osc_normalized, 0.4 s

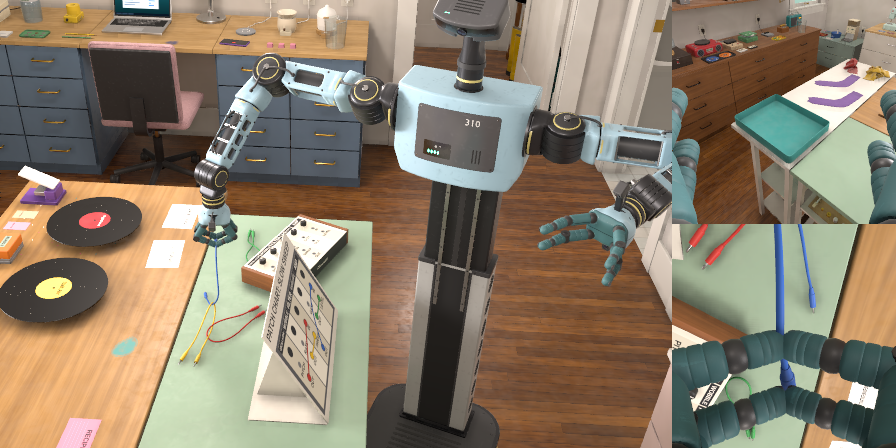R 256 -591 200, 0 -1 -100, 46 -89 0, 0, tips 19 -5 108, 19 5 108, -19 6 107, -19 -4 107. L 544 328 630, 88 -45 -15, -45 -89 0, 112, tips 19 66 131, 19 -66 131, -19 -66 131, -19 66 131. Base. Camera 1701 345 1374, -78 -32 -54, -39 92 2

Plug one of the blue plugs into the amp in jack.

[0.000, 0.000, 0.000, 0.000, 0.000, 0.000, 1.00, 0.000, 0.000, 0.000, 0.000, 0.000, 0.000, 0.000, 0.000, 0.000, 0.000, 0.000, 0.000, 0.000, 0.000, 0.000, 0.000, 0.000, 0.000, -1.00, 0.000, 0.000, 0.000, 0.000, 0.000, 0.000, 0.000, 0.000, 0.000, 0.000, 0.000, 0.000, 0.000, 0.000, 0.000]
